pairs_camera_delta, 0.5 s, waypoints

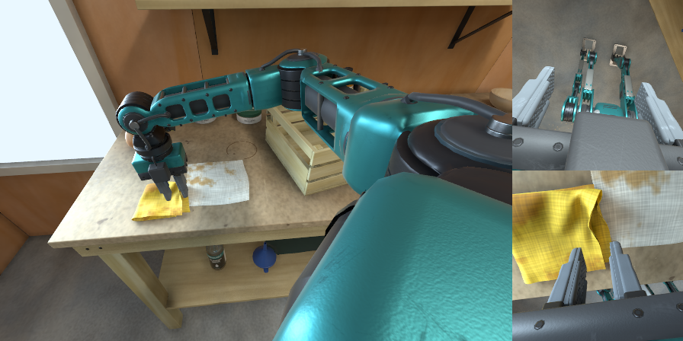R -192 52 535, 7 73 68, 98 -18 9, 29. L -311 124 156, 0 75 67, 63 -52 58, 94. Camera 441, 0 -75 -67

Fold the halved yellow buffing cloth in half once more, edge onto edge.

R: position x=+0 y=+21 z=+14 rotation rx=+0.0 ry=-1.6 rz=-1.9 | L: position x=+0 y=+0 z=+0
